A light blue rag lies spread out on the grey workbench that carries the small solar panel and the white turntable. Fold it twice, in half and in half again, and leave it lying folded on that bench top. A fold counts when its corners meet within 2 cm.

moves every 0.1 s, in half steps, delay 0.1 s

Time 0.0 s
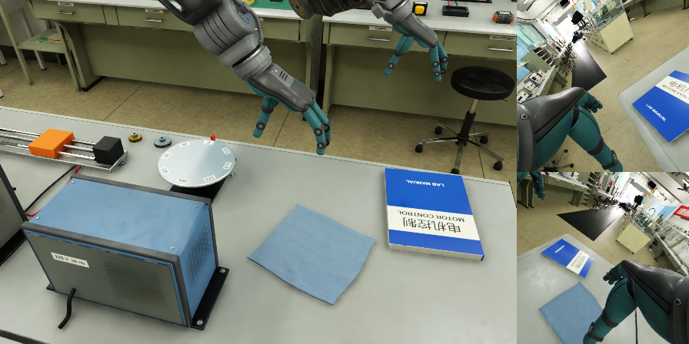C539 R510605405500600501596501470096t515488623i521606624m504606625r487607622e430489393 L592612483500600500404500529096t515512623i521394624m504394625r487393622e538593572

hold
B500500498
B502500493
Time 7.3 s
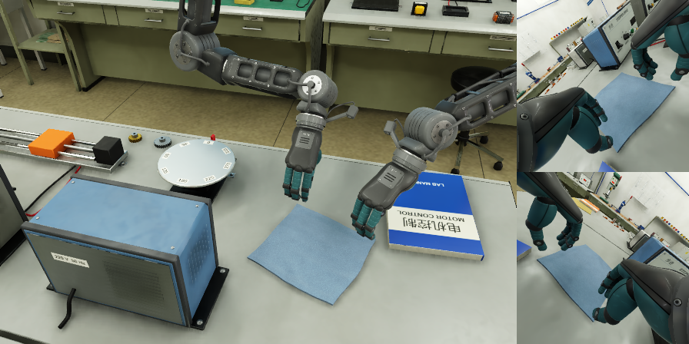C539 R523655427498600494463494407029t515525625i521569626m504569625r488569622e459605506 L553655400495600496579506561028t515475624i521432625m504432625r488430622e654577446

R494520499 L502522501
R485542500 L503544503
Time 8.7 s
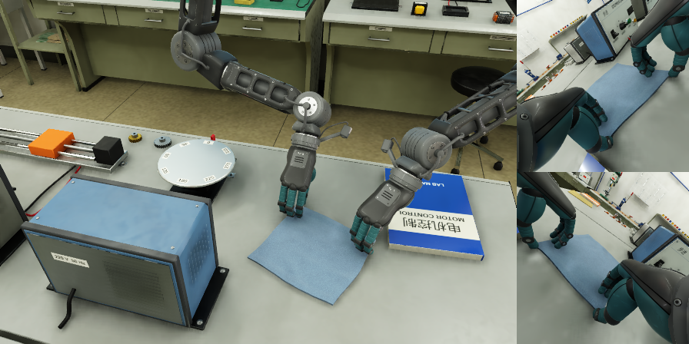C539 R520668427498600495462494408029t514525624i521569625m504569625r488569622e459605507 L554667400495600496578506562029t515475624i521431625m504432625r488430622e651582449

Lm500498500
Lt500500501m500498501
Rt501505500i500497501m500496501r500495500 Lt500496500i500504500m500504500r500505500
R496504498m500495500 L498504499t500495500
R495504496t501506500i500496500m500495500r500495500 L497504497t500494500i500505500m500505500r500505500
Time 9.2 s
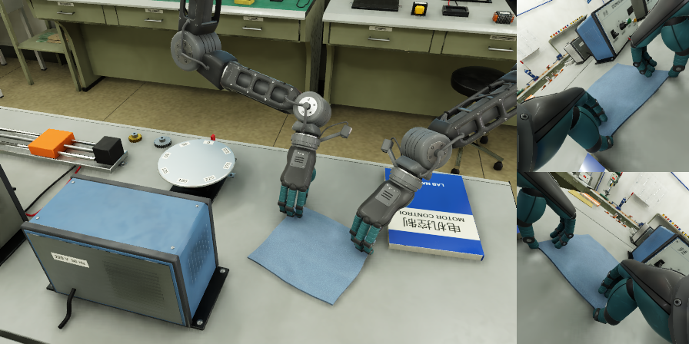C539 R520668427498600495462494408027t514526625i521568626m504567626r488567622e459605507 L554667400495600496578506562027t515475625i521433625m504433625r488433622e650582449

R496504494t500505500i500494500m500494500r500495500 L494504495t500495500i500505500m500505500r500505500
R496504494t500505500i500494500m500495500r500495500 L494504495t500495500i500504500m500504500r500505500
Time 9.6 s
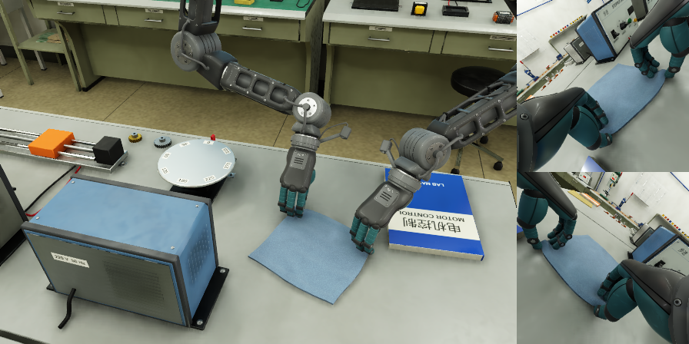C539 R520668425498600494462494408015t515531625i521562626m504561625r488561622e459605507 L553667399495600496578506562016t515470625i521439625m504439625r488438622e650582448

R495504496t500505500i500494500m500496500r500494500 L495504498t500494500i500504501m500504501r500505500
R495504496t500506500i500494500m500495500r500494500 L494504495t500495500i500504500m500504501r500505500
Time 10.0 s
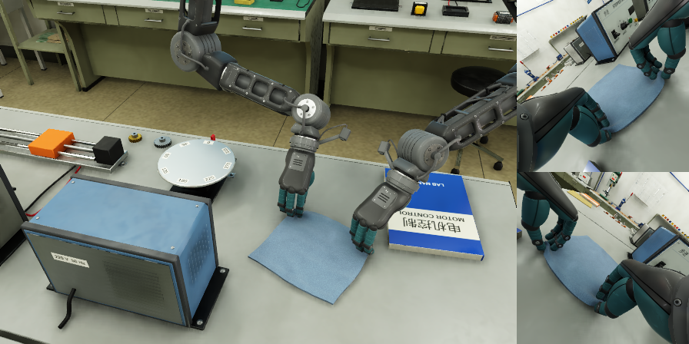C539 R519668424498600494462494408004t515535625i521555626m504554625r487553622e459605506 L551667398495600496578506562005t515465625i521445626m504446625r488445622e648583447

R495506496t500504499i500493499m500495500r500495500 Lt500492499i500506500m500505500r500506500
Rm500495500 Lt500497499i500506499m500505500r500505500
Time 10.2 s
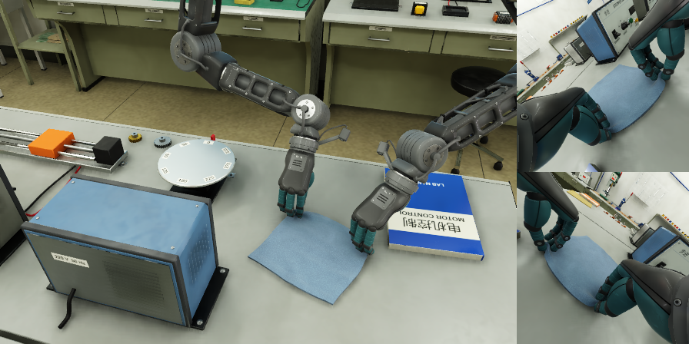C539 R519667423498600494462494408003t515534626i521553626m504553626r487550622e459605506 L551667398495600496578506562003t515465625i521446626m504447625r487448622e648583447

Rt499508498i500497499m500499499 Li500507499m500505500
Rt501525492i499490496m500496497 L501506503t500486496m500503498
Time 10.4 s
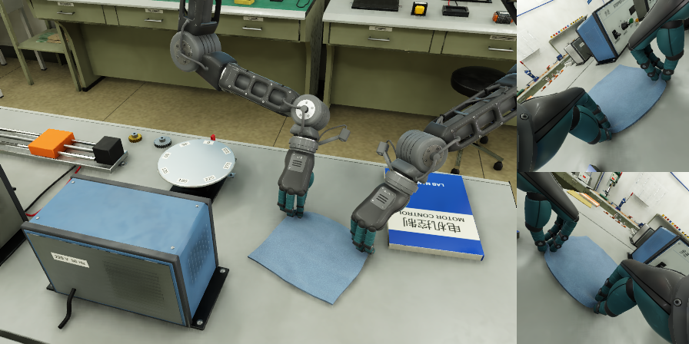C539 R519667423498600494462494408003t516533626i521550626m504551626r487548622e459605506 L551667397495600496578506562002t515466626i521447626m504449626r487452622e648583447

R498504504t504541482i498481491m501492495 L501504503t502468488i498515494m500506496
R496484500502500501500t506551470i497473485m501487492 L500484500501500498500t505454476i497523488m501511493
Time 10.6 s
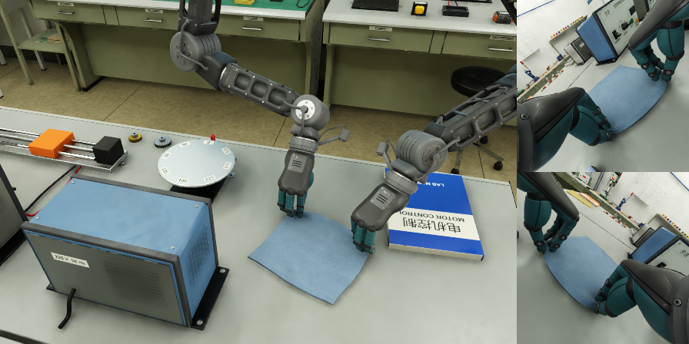C539 R519667423498600494462494408002t516533626i521550625m504551625r487547622e459605506 L550667397495600496578506562002t516467626i522450626m504450626r487453622e648583447

R492458494504500500500t506550470 L496458494502500496500t506451471i497526485m501513492
R481434474508498497500m500486492 L481432474505500494500t507451471i498527485
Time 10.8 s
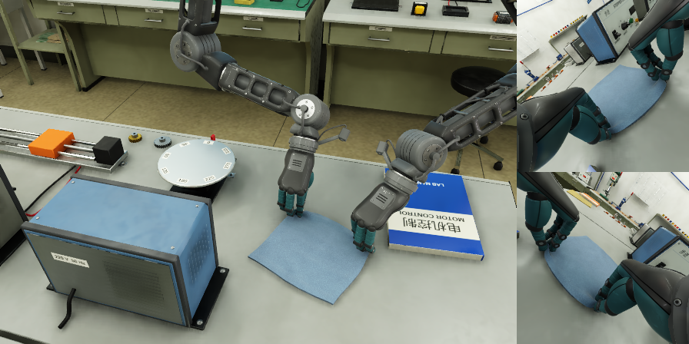C539 R519666423498600495462495408000t516536626i521551626m505551625r487547622e459605506 L551666398496600496578506562000t515464625i520449626m503450625r487453622e648583447

R470422456511498496500e477490468 L465420456509500491500i497529484m501513492
R459432444513500495500e477488459 L456432447509502489500
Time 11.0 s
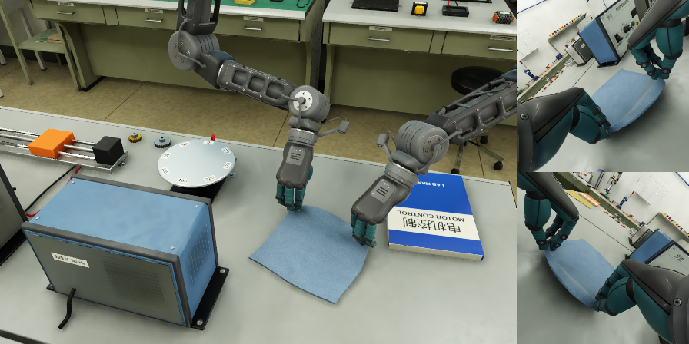C539 R517660422499600498463498407000t517536626i521551626m506551625r487547622e458604505 L549659396498600498578503562000t516462625i521448626m506450625r487453622e649581444

R460452447513500495500 L457452450509502489500i497529484
R475474467 L473476468506500492500m500514492
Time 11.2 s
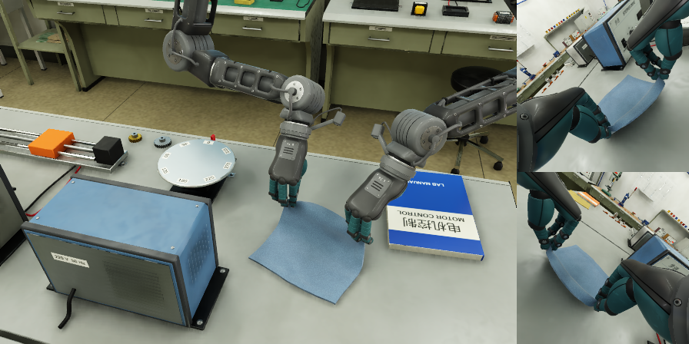C539 R512651414501600503462504407000t517536626i521551626m506551625r487547622e454602498 L544650389503600502579497562000t516462625i521447626m505450625r487453622e643581435

Rm499486493 L488490488
L502500501
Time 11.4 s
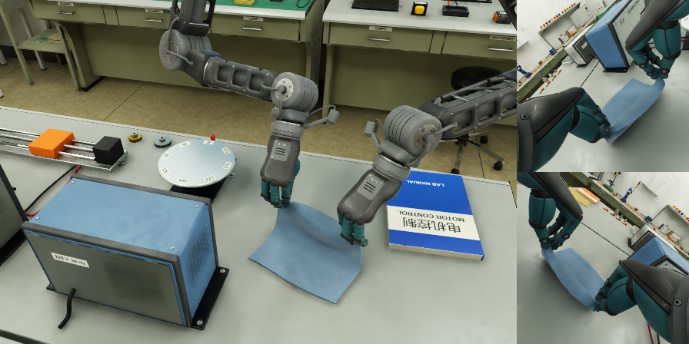C539 R509649411502600505463506407000t517536626i521551626m506551625r487547622e454602497 L541648386505600504578494562000t516462625i521447626m504450625r487453622e641582433

Lt506453471i497530484
Rt506549471i497471484
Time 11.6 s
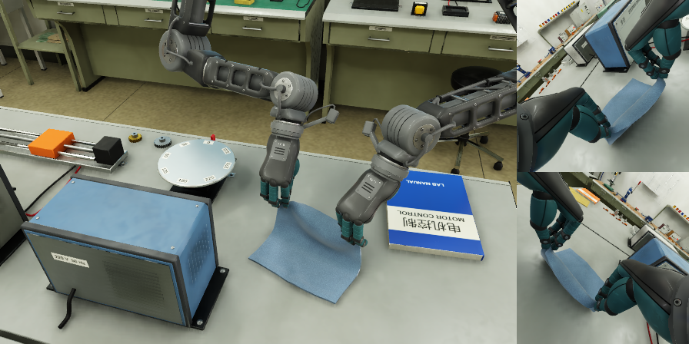C539 R510649412502600506463506407000t516537625i521551626m504549625r487547622e454602497 L541648386505600504578494562000t516461625i521447626m503451625r487453622e641582433

hold
Lt506453471
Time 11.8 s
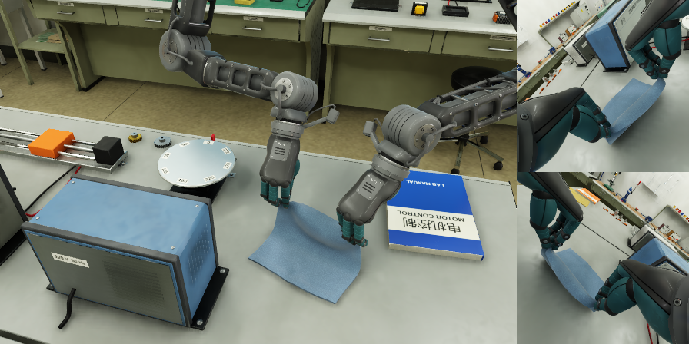C539 R510649412502600505463506407000t517538625i521552626m504548624r487547622e454602497 L541648386505600504578494562000t516461625i521447626m503451625r487453622e641582433

R497502497503500499500 L497504497
R488508483505498498500 L490510484502500496500m502513493
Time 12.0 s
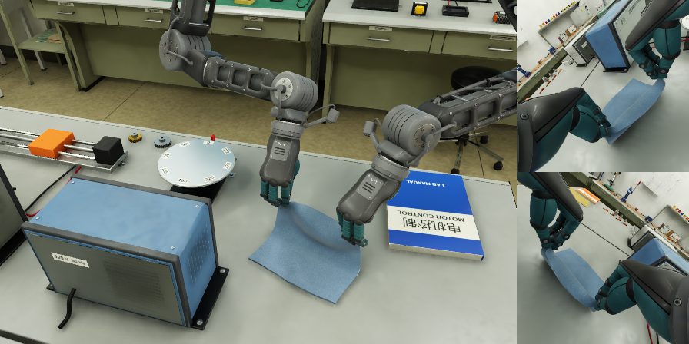C539 R510649412502600505463506407000t517538625i521552626m504548624r487547622e454602497 L541648386505600504578494562000t516461625i521447626m503451625r487453622e641582433

R477516468508498497500m502488493 L476518470505498494500
R465528451511498494500 L464530453509498491500
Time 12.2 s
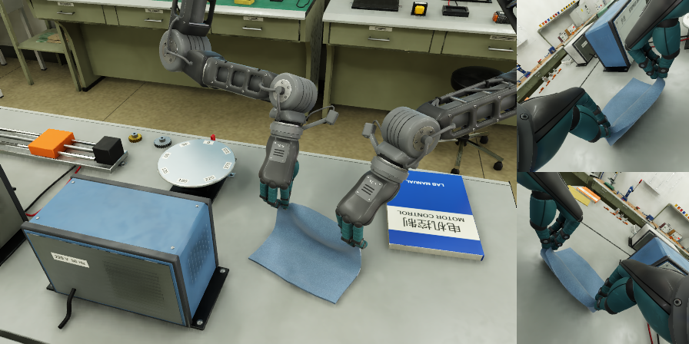C539 R508650410502600508463508407000t517538625i521552626m504548624r487547622e454602495 L540649384507600505578492562000t516461625i521447626m503451625r487453622e637584431

R460536443514498493500 L459540444509498489500
R459546444514496493500i496469483 L460546447509498489500
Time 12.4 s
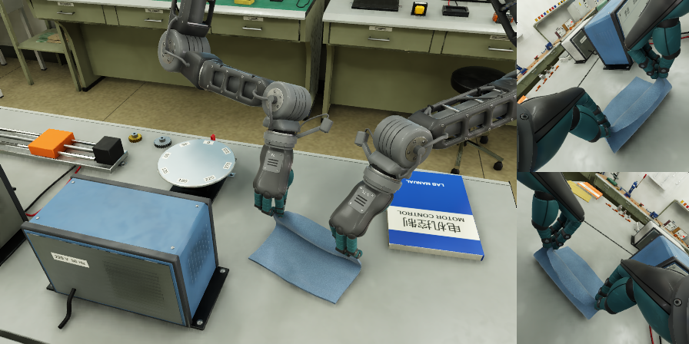C539 R504654404505599513464513408000t517538625i521552626m503547624r487547622e454601491 L536653379510599508577487562000t516461625i521447626m503451625r487453622e629586427

R467552452511498496500 L467550457507498490500
R476546470506498496500 L478544470
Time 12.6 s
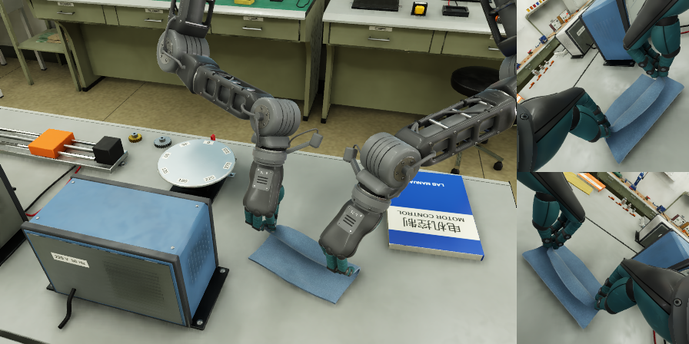C539 R500659399506598518466519408000t517538625i522552626m503546624r487547622e454600487 L532658374514598512576482562000t516460625i521447626m503451625r487453622e620588424

R488534483 L488534483501500498500
R494518493501500498500t505548470 L494518493501500498500
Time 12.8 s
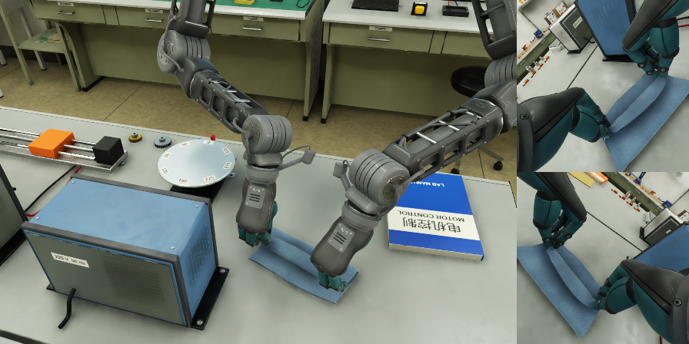C539 R498662396507598519466521408000t517538625i522552626m503546624r487547622e455600487 L530662371515598513576480562000t516460625i521447626m503451625r487453622e618588424

hold
hold
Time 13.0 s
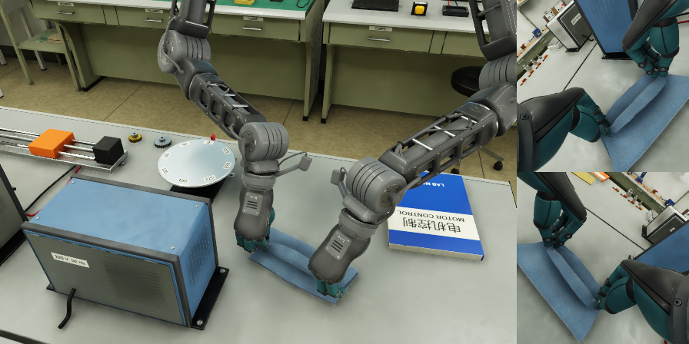C539 R498665396508598520466522408000t517538625i522552626m503546623r487547622e455600486 L530664370516598513576479562000t516460625i521447626m503451625r487453622e616589423

R502500501499500502500
hold
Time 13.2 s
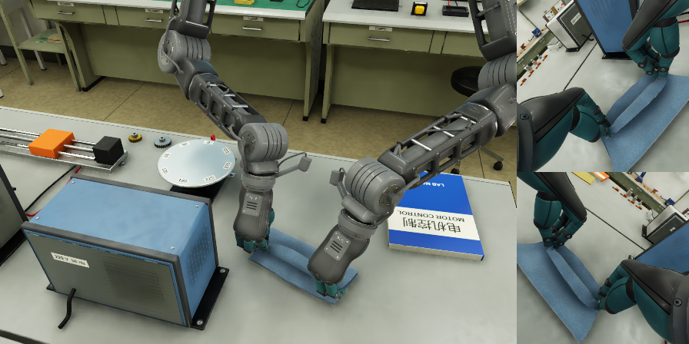C539 R498664395508598520466521408000t517538625i522552626m503546623r487547622e455600486 L530664370516598513576479562000t516460625i521447626m503451625r487453622e616589423

hold
Rt505547472i496470484m503491495 Lt506454472r500499500
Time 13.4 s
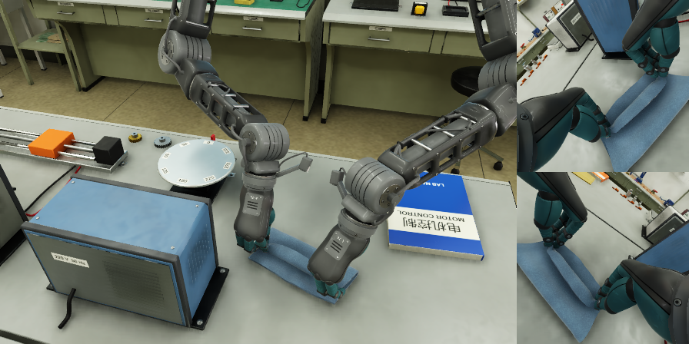C539 R498665395507598520466521408000t517538625i522552626m503546624r487547622e455600486 L530664370516598513576479562000t516460625i521447626m503451625r487453622e616589423

Rt502533483i498482491m502498497r499506500 Lt503468483i498519491m501504496r499493500
Rt499506495i499504499m501511501r499512501 Lt500495496i500497499m501490499r500487500
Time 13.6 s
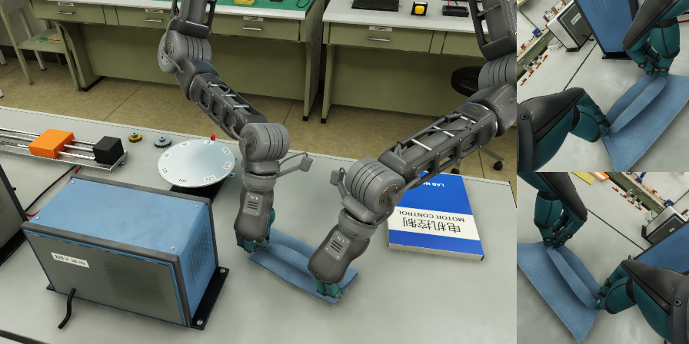C539 R498665395507598520466521408000t517539625i521553626m503546624r487548622e455600486 L530664370516598513576479562000t516461625i521447626m503451625r487452622e616589423

Rt498488499i500510499m500519502r500519500 Lt499513499i499490498m501481501r500484500
Rt498484500i502516499m501521502r500514500 Lt499517500i499484499m501483501r500483500
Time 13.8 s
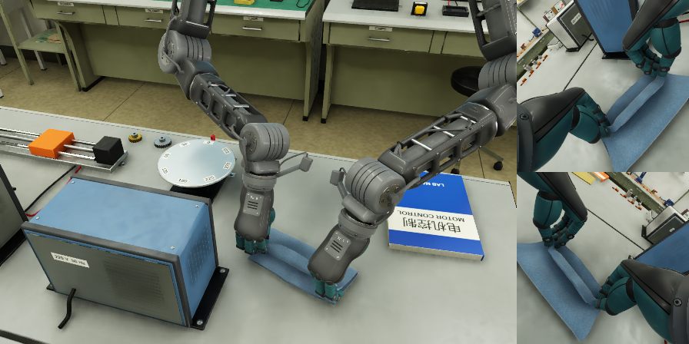C539 R498665395507598520466521408000t517540624i520557627m504552623r487555622e455600486 L530664370516598513576479562001t516460624i522444626m504445624r487444622e616589423

Rt499481501i501514498m501518501r501509499 Lt499519501i499485499m500487501r500490500
Rt500492500i500508499m501507500r501505499 Lt500508500i500492500m500496500r500494500
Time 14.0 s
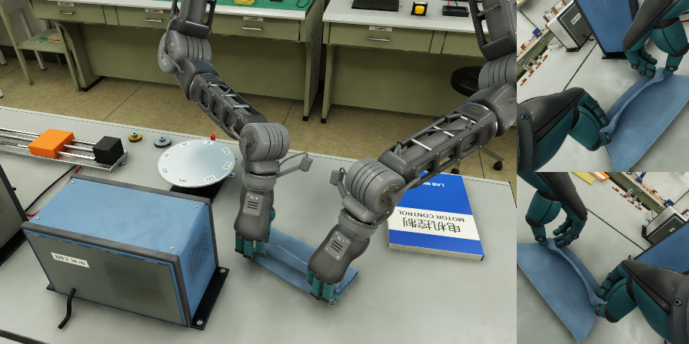C539 R498665396507598520466521408028t515526624i521569625m504569625r487566622e455600486 L530664370516598513576479562028t515475624i521431625m504431625r487432622e616589423

Rt500499500i500501500m500501500 Lt500501500i500499500
Ri500498501m500497500r500502500 Lt500498500i500502500m500501500
